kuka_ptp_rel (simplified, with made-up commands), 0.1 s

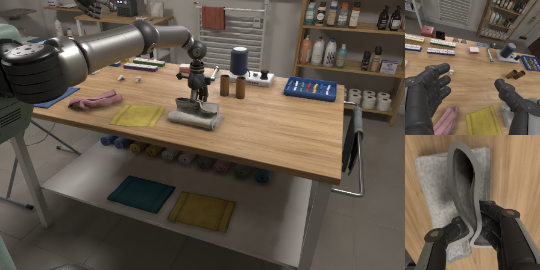R joints 95 12 -145 27 -66 50 114, 709 -345 893, -3 -1 -100, 100 -2 -3, 5, tips 0 -9 143, 23 10 146, 0 14 148, -23 6 145. L joints 138 24 -124 97 -42 -8 -105, 737 77 1246, 81 -20 -55, -10 -97 20, 76, tips 0 48 145, 23 -46 147, 0 -46 147, -23 -46 147. Torso joints 717. Camera -398 -818 1466, 80 32 -51, 37 -93 -1

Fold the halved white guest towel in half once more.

R: GRIP(0.0)
L: GRIP(75.5)
